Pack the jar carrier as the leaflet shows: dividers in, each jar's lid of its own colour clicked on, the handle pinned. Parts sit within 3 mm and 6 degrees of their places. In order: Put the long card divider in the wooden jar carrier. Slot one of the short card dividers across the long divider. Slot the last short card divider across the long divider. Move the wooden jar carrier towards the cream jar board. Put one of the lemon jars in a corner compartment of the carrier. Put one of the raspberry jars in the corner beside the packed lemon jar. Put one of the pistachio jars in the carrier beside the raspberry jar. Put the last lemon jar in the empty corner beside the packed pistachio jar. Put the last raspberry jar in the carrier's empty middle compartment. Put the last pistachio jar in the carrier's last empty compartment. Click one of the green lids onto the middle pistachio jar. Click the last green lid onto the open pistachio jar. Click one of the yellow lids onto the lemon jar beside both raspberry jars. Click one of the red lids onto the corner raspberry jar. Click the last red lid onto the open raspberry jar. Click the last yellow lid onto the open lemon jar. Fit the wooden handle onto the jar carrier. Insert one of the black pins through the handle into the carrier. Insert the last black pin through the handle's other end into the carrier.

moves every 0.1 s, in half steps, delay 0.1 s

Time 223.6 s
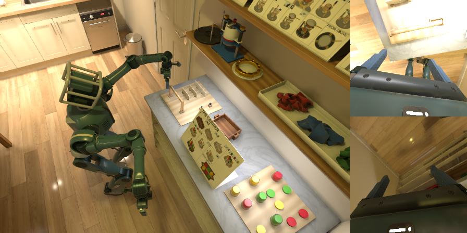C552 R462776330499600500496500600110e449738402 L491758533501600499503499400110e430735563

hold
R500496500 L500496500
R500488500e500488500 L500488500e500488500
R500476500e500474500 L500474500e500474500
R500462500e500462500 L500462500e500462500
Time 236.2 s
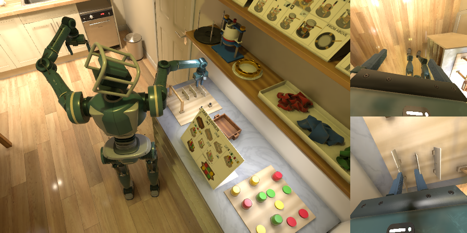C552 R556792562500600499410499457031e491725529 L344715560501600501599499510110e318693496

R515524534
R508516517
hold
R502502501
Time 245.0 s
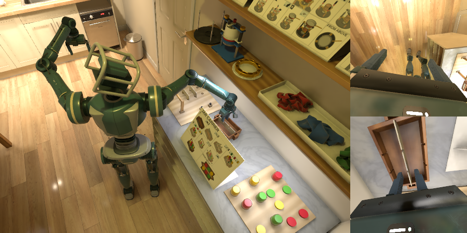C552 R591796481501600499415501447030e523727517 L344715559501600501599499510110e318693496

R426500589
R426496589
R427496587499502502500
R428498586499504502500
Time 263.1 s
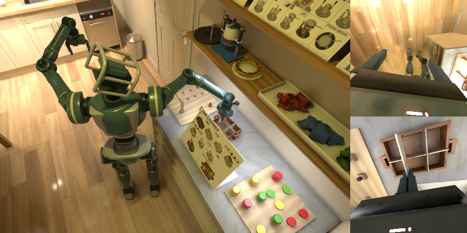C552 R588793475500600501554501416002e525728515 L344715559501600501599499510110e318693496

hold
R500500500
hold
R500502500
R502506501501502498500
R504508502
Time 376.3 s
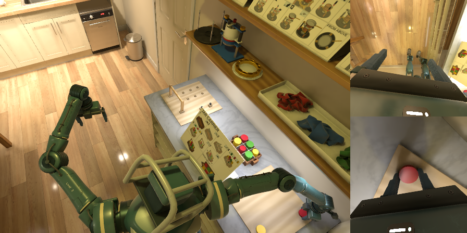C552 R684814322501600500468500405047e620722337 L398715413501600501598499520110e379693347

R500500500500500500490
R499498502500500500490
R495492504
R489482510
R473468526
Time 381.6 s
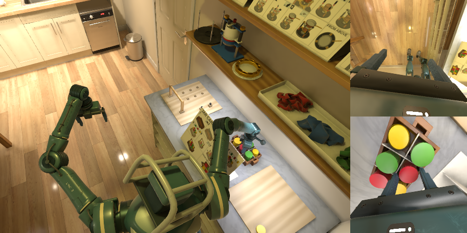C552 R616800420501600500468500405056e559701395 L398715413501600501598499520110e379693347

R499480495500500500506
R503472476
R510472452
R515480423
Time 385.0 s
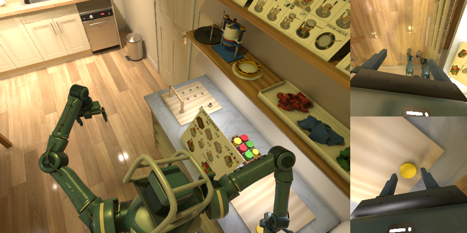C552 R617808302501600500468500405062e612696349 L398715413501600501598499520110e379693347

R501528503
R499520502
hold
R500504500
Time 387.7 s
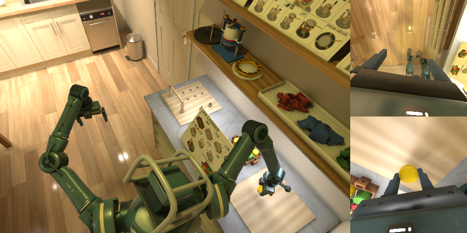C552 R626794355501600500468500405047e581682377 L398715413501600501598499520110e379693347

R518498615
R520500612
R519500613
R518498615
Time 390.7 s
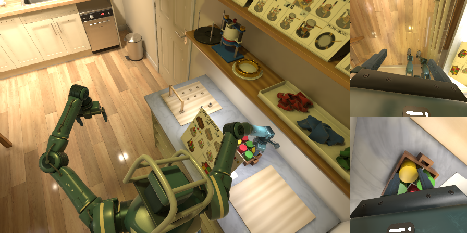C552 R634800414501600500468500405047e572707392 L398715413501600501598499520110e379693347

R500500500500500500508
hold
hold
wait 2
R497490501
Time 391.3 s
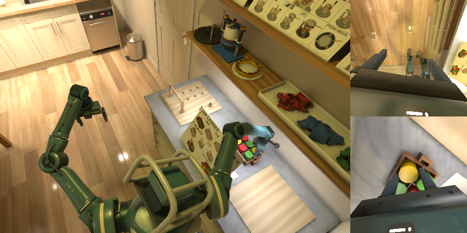C552 R634800414501600500468500405055e572707392 L398715413501600501598499520110e379693347

R494476499
R485458494
R478448487
R475454487
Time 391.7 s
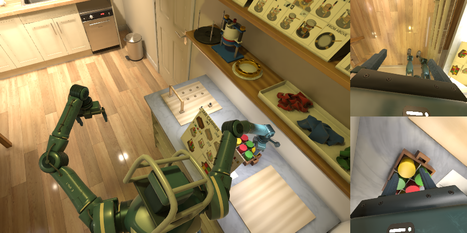C552 R631792413501600500468501405055e568700392 L398715413501600501598499520110e379693347

R481470489
R490486494
R497496498
hold
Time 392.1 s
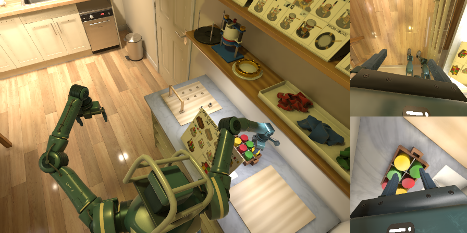C552 R629788412501600500468500405055e565696392 L398715413501600501598499520110e379693347

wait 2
B501500500
B505501501
B512502503
B521503506
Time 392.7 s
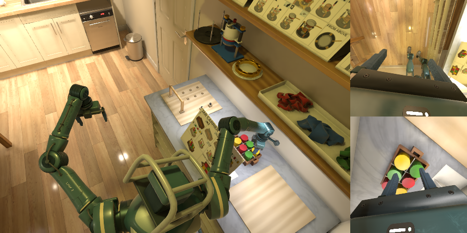C552 R628788413501600500468500405055e565697393 L397715414501600501598499520110e379693348

B530505508
B538507510
B545508512
B552508515
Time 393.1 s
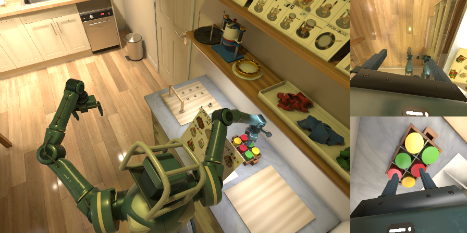C552 R618788432501600500471500404055e556697410 L388715426501600501597499523110e371693360

B558509516
B563511517
B566512518
B569512519
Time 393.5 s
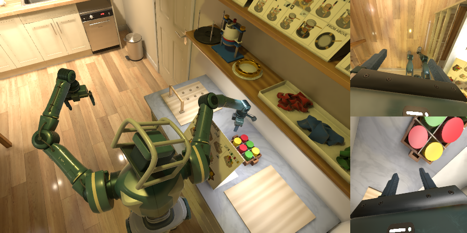C552 R604788459501600500475500403055e544697430 L374715443501600501596499528110e362693373

B571512519
B572512520
B571512520
B569512519
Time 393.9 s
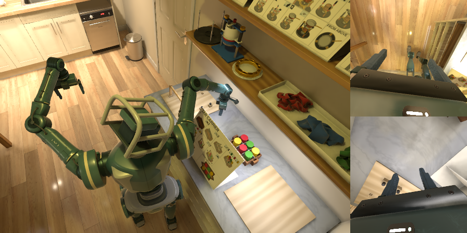C552 R583788493501600500481500402055e525697461 L354715464501600501594499533110e346693394

B567512518
B563511517
B557510516
B552509514
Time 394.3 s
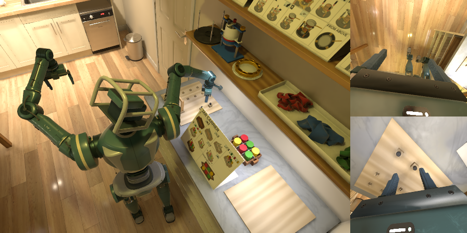C552 R562788524501600500486500401055e505697489 L334716482501600501593499538110e330693412

B546507512
B539506511
B530505509
B521504506
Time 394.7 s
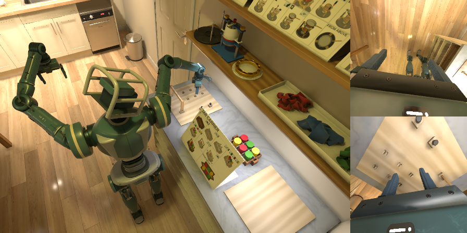C552 R547788543501600500490500401055e490697508 L321716494501600501591499541110e318693425

B512502503
hold
hold
hold
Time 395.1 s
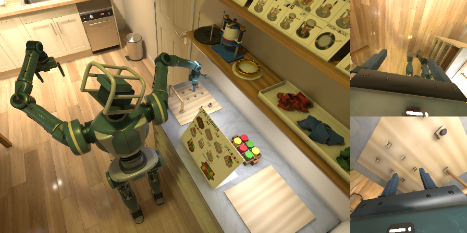C552 R543788548501600500490500400055e486697514 L318715497501600501591499542110e315693428

hold
hold
hold
R499498499500498500500
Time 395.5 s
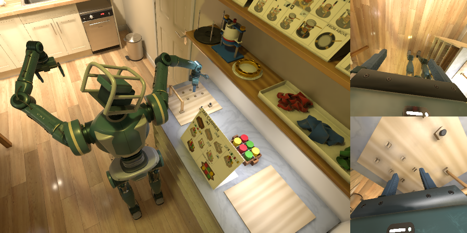C552 R543788548501600500490500400055e486697514 L318715497501600501591499542110e315693428

R494496497500492500500
R490494496497482500500e486500500
R486492495497474500500e480500500
R481490493497468500500e475498501
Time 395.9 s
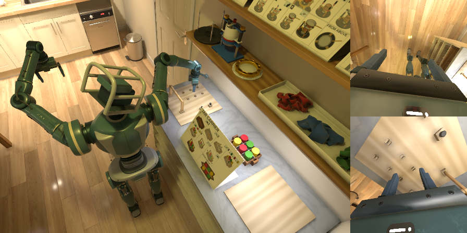C552 R541787547501600499502499400055e483696514 L318715497501600501591499542110e315693428

R477486492497462500500e470494499
R471482489497454500500e463494498
R469480487496448502500e460494495
R466478487497444503500e457496495
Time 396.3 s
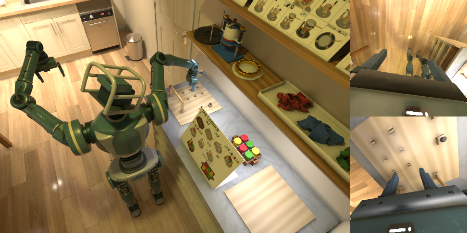C552 R536784545501600498529497404055e478695514 L318715497501600501591499542110e314692428

R463476487497438503500e453496494
R461476485497434503500e450494491
R460474484497432503500e450494488
R460472484499432501500e449496487
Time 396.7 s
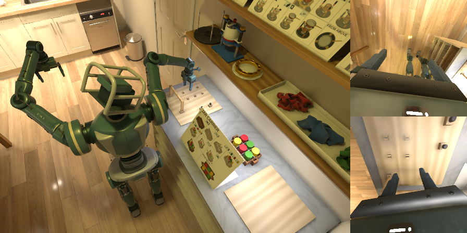C552 R527778542501600496573497431055e466694512 L318715497501600501591499542110e315693428

R460472484500432503500e447496486
R460472484500432503500e450498486
R460474484499432504500e453498483
R461474485500434503500e454500481
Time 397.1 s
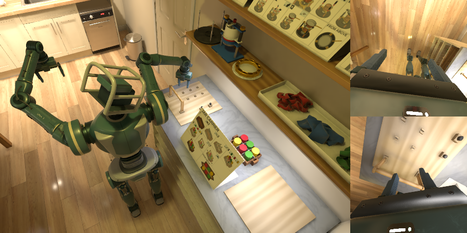C552 R519772539501600497597498474055e455693508 L318715497501600501591499542110e315693428

R464474485502438504500e457500481
R466476487503442503500e460498481
R469480487503446503500e464500482
R471482489501454501500e469500484
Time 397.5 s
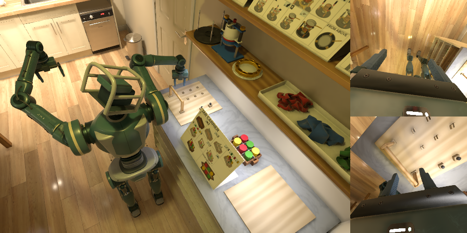C552 R512767536500600499599500512055e448693505 L318715497501600501591499542110e315693428

R476486491501460501500e473500485
R480488492501466501500e479502488
R484490493501474501500e483502489
R490492496501484501500e489498492
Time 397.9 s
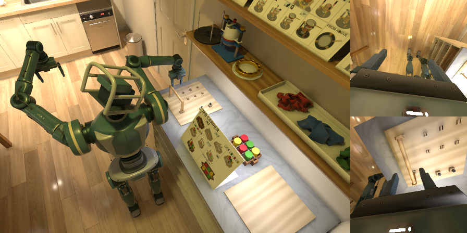C552 R507764534500600500591500541055e441693501 L318715497501600501591499542110e315693428

R496496499501492501500e496496496
R499500499500496500500e499500499
hold
R500500500
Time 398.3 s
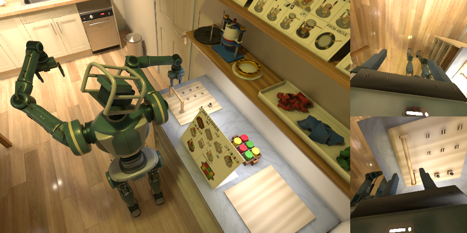C552 R506764533499600501589500545055e440693501 L318715497501600501591499542110e315693428

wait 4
R501500499
hold
hold
R500502500500500500489
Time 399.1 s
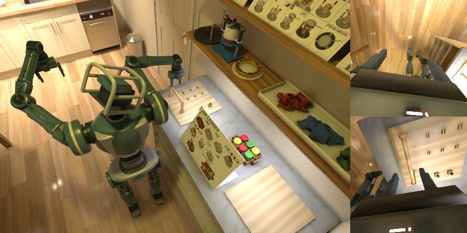C552 R506764533499600500589500545055e440693501 L318715497501600501591499542110e315693428

R500514500
R500528500
R500550500
R500564500
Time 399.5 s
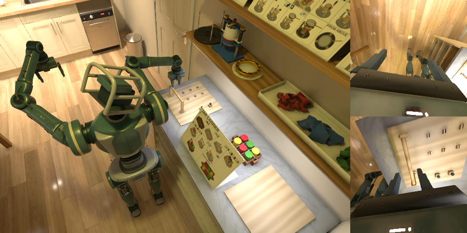C552 R506768533499600501589500545044e441695502 L318715497501600501591499542110e315693428

R500556500501502499500
R501538499
R501518499
hold
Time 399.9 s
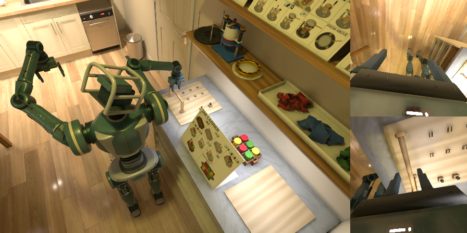C552 R506778533500600501590500544044e441700503 L318715497501600501591499542110e315693428

hold
R501506501
R501516501
R501526501
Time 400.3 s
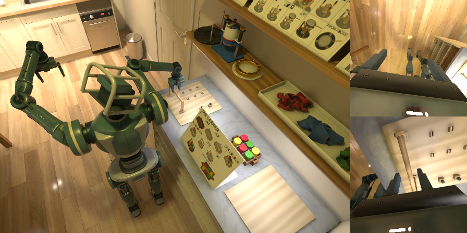C552 R506780533500600501590500544044e441701504 L318715497501600501591499542110e315693428

R501534501499498501500
R500538500
R499536499
R499528499
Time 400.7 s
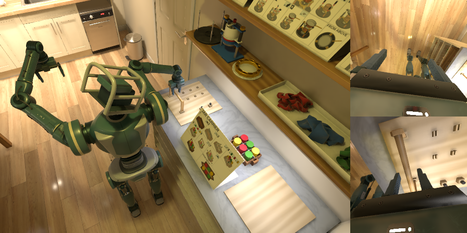C552 R507787533499600500589501545044e442705506 L318715497501600501591499542110e315693428

R501520499
R501510499
R500504500
hold
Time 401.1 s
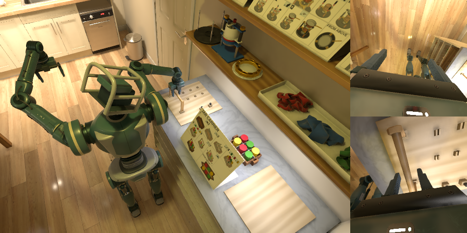C552 R507790533499600500589500545044e443706506 L318715497501600501591499542110e315693428

hold
R500500500500500500460
R500500500500500500460
R500500500500500500461
hold
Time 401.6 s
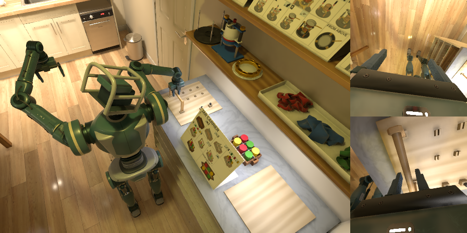C552 R507790533499600500589500545026e443706506 L318715497501600501591499542110e315693428

hold
hold
R500494500
R500482500
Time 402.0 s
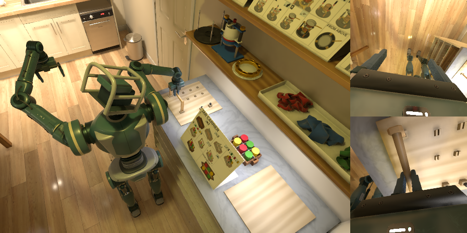C552 R507790533499600500589500545015e443706506 L318715497501600501591499542110e315693428

R506466497
R515452490
R536452479
R561464465
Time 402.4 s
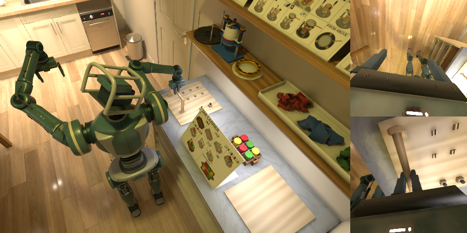C552 R509782532499600501589500545015e444701506 L318715497501600501591499542110e315693428

R581476453
R591484448
R595486447
R594488446
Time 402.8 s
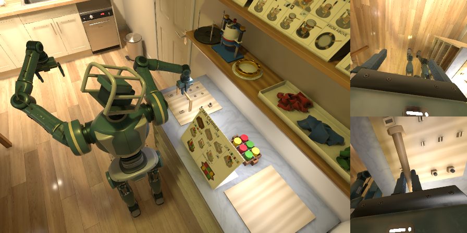C552 R526777522499600501589501545015e458698511 L318715497501600501591499542110e315693428

R594488443
R592492439
R588496434501502499500
R585498432
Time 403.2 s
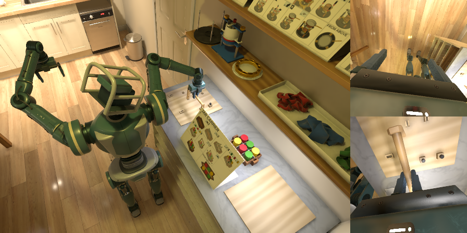C552 R543775511499600501589501545015e472697514 L318715497501600501591499542110e315693428

R579500429
R571502426
R562504421
R553504418
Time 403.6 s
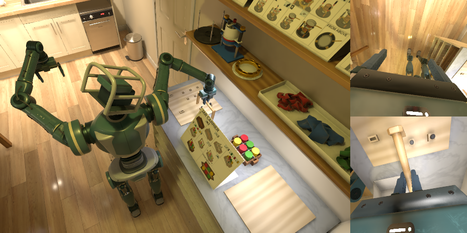C552 R560776496499600501590500544015e491697513 L318715497501600501591499542110e315693428

R546504414
R542502410
R539500410
R542498410
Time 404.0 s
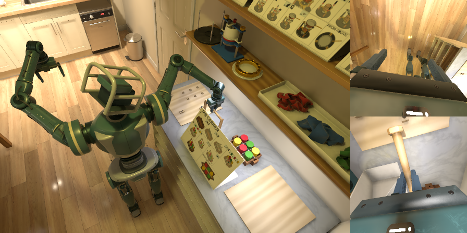C552 R571776476499600501590500544015e511697508 L318715497501600501591499542110e315693428

R542498413
R542500410
R540500411
R542500413
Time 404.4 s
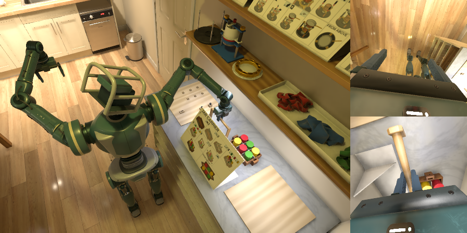C552 R580776457499600501590500544015e526700500 L318715497501600501591499542110e315693428

R543500414
R543498414
R545498416
R546500414
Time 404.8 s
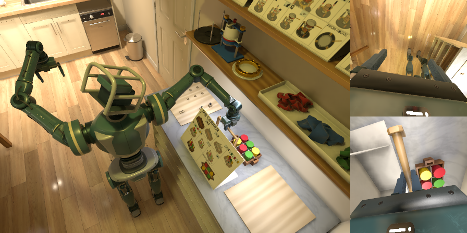C552 R589776439499600501590500544015e539706489 L318715497501600501591499542110e315693428

R543502417
R537504424
R528504436
R526502444
